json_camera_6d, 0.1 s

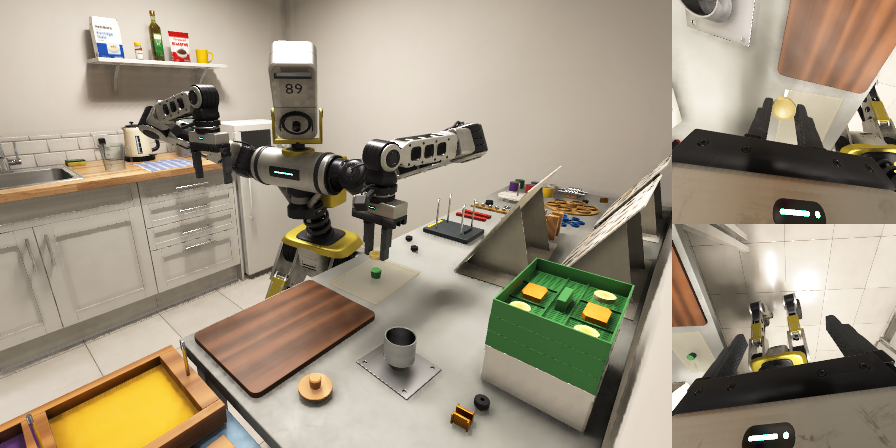R -343 -133 1000, 0 94 35, -84 -19 52, 110. L 89 60 784, -1 94 35, -72 -25 65, 31. Base. Camera 486, 0 -94 -35
{"right": {"position": [-0.343, -0.133, 1.000], "rotation": [-0.550, 0.289, -0.784, -0.835, -0.193, 0.515], "gripper": 0.110}, "left": {"position": [0.089, 0.060, 0.784], "rotation": [-0.697, 0.242, -0.675, -0.717, -0.251, 0.650], "gripper": 0.031}, "base": [0.000, 0.000, 0.000]}

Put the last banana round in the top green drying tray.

{"right": {"position": [-0.343, -0.133, 1.000], "rotation": [-0.550, 0.288, -0.784, -0.835, -0.193, 0.515], "gripper": 0.110}, "left": {"position": [0.133, 0.050, 0.772], "rotation": [-0.695, 0.247, -0.676, -0.719, -0.244, 0.650], "gripper": 0.026}, "base": [0.000, 0.000, 0.000]}
